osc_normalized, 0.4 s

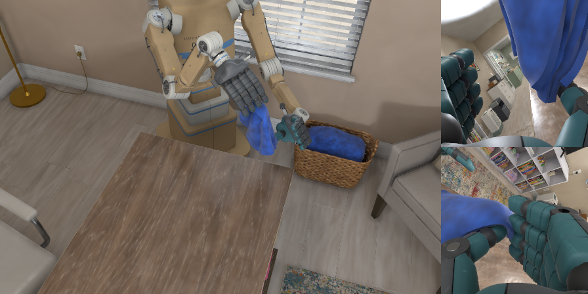R 775 -134 1153, 82 24 -53, 58 -28 77, 0, tips 0 -24 177, 43 2 183, 14 2 183, -14 2 183, -43 2 183. L 819 -8 942, 59 -73 34, -50 -66 -55, 115, tips 0 72 181, 43 -69 184, 14 -69 184, -14 -69 184, -43 -69 184. Camera 1728 -751 2145, -61 31 -73, 45 89 0

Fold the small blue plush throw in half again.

[0.000, 0.000, 0.000, 0.000, 0.000, 0.000, 1.00, 0.000, 0.000, 0.000, 0.000, 0.000, 0.000, 0.000, 0.000, 0.000, 0.000, 0.000, 0.000, 0.000, 0.000, 0.000, 0.023, 0.023, 0.021, 0.000, 0.000, 0.000, -0.47, 0.000, 0.000, 0.000, 0.000, 0.000, 0.000, 0.000, 0.000, 0.000, 0.000, 0.000, 0.000, 0.000, 0.000, 0.000]
